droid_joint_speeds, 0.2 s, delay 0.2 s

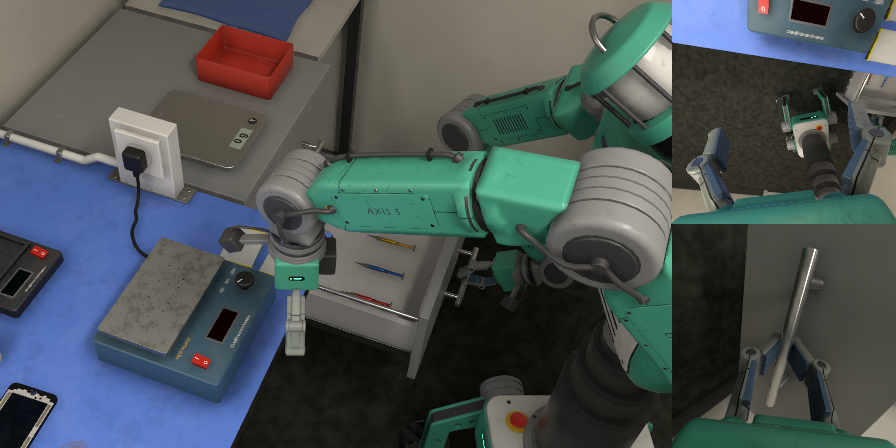R joints 41 37 29 110 -24 111 -109, 171 -385 72, 78 -30 -55, 51 -20 83, 4. L joints 144 -7 24 80 -9 -64 28, 540 83 582, 0 0 -100, 0 -100 0, 116. Torso joints 157. Base. Camera 548 721 1450, -5 -67 -74, -100 2 5

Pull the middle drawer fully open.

[-0.04, -0.02, 0.00, 0.00, -0.01, 0.04, 0.01, 1.00, 0.00, 0.00, 0.00, 0.00, 0.00, 0.00, 0.00, 0.00, 0.000, 0.000, 0.000, 0.00]
